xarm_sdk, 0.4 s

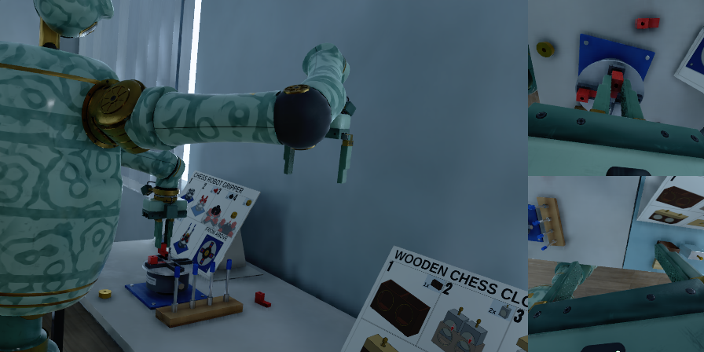R 346 -453 402, 0 0 -100, 0 -100 0, 110. L 444 34 128, 0 0 -100, 94 -35 0, 15. Base. Camera -598 -941 528, 83 54 -13, 55 -83 10
right.set_servo_cartesian([345.7, -453.4, 401.7, 179.9, 0.0, 0.1])
right.set_gripper_position(850)
left.set_servo_cartesian([444.2, 34.0, 128.3, 180.0, 0.3, 69.6])
left.set_gripper_position(119)
base.move(0.0, 0.0, 0.0)

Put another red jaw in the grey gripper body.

right.set_servo_cartesian([345.6, -453.3, 401.8, 179.9, 0.0, 0.1])
left.set_servo_cartesian([443.6, 33.1, 118.7, 180.0, 0.3, 69.2])
left.set_gripper_position(3)
